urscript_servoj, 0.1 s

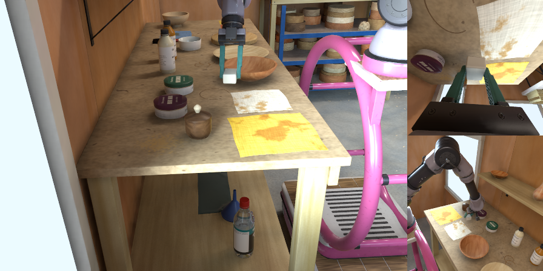R joints 136 39 27 119 16 40 -135, 152 -565 97, 52 -10 -85, 19 98 1, 39. Camera 1249 -672 475, -88 1 -47, 3 100 -3
servoj([2.3653, 0.6830, 0.4739, 2.0840, 0.2714, 0.7003, -2.3491])
rq_move(130)

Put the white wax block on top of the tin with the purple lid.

servoj([2.3427, 0.6798, 0.4977, 2.1086, 0.5204, 0.4905, -2.1790])
rq_move(152)
